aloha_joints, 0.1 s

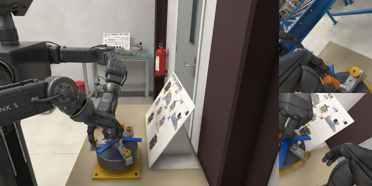R joints 115 87 -112 127 82 -56 18, 442 -301 211, 0 0 -100, 91 42 0, 51, tips 13 7 104, 20 71 105, 5 71 105, -8 34 55, -18 33 50. L joints 88 6 -90 87 106 -57 -30, 420 -161 180, 0 0 -100, 27 96 0, 13, tips 12 -24 104, 20 -49 105, 5 -50 105, -8 -36 47, -18 -35 43. Torso joints 728. Base. Camera 535 -759 542, 1 93 -38, 100 -2 -1
[1.542, 0.105, -1.568, 1.510, 1.848, -0.989, -0.531, 0.16, 0.012, -0.024, 0.104, 0.020, -0.049, 0.105, 0.005, -0.050, 0.105, -0.008, -0.036, 0.047, -0.018, -0.035, 0.043, 2.014, 1.516, -1.952, 2.214, 1.432, -0.985, 0.318, 0.63, 0.013, 0.007, 0.104, 0.020, 0.071, 0.105, 0.005, 0.071, 0.105, -0.008, 0.034, 0.055, -0.018, 0.033, 0.050, 0.728, 0.000, 0.000, 0.000]

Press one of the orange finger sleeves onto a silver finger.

[1.529, 0.104, -1.575, 1.509, 1.837, -0.981, -0.535, 0.00, 0.014, -0.037, 0.101, 0.019, -0.043, 0.103, 0.005, -0.043, 0.102, -0.008, -0.035, 0.047, -0.018, -0.035, 0.043, 2.014, 1.516, -1.952, 2.214, 1.432, -0.985, 0.317, 0.63, 0.012, 0.007, 0.104, 0.020, 0.070, 0.105, 0.005, 0.071, 0.104, -0.008, 0.034, 0.055, -0.018, 0.033, 0.050, 0.728, 0.000, 0.000, 0.001]
